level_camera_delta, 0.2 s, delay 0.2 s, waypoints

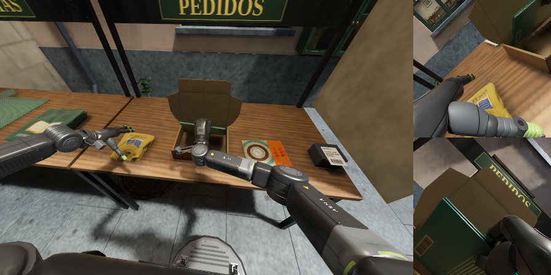R -24 482 547, 11 62 78, -7 -77 63, 3, tips 15 36 124, 18 56 125, 4 53 126, -12 52 121, -26 53 109. L -390 488 415, 4 99 13, -28 14 -95, 96, tips 80 10 105, 25 -136 106, 4 -143 111, -22 -144 99, -36 -119 90. Base. Camera 1463, 0 72 70, 100 0 0

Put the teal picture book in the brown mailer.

R500524504502505501497t500531486i502480491m501493496r500498499l499501500 L500500500499500500499t500500500i500498498m500500500r500499498l500500500 B500499500
